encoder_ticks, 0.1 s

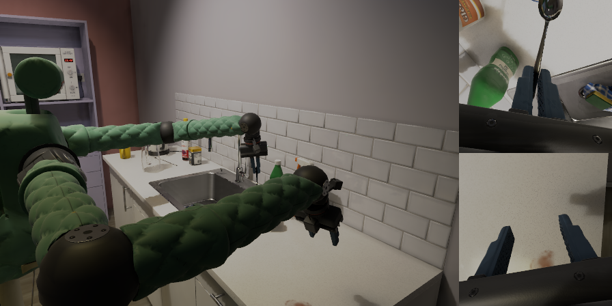R joints 36 95 -37 109 -87 58 1, 678 -659 1096, 48 13 -87, 26 -97 0, 55. L joints 87 9 -78 85 -107 100 -57, 826 -167 1127, 21 5 -98, -75 65 -13, 8. Torso joints 706. Camera 49 -1160 1533, 52 81 -26, 84 -54 0
2460,3133,1632,3293,1059,2708,2062,55,3043,2153,1163,3016,835,3189,1395,8,706

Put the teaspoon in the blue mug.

2460,3133,1632,3293,1058,2708,2062,55,3070,2139,1121,3034,782,3169,1310,0,706
